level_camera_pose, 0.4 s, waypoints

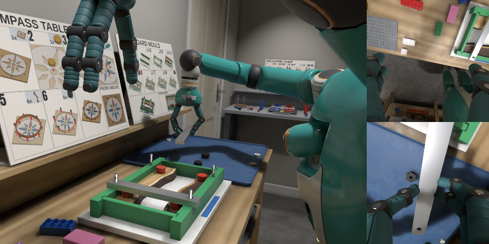R 21 221 987, -1 100 0, -100 -1 -5, 23, tips 0 -21 144, 12 21 146, -12 16 146. L -94 19 393, 0 100 0, 20 0 98, 126, tips 0 75 145, 12 -74 147, -12 -74 147. Base. Camera 1218, 1 19 98, 100 -5 0
R505555497499600500400499495023t500500500i500500500m500500500 L477505348500600500520500598126t500500500i500500500m500500500 B500500500

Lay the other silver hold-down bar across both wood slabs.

R504555482500600500414499449008t500531484i500475490m500474487
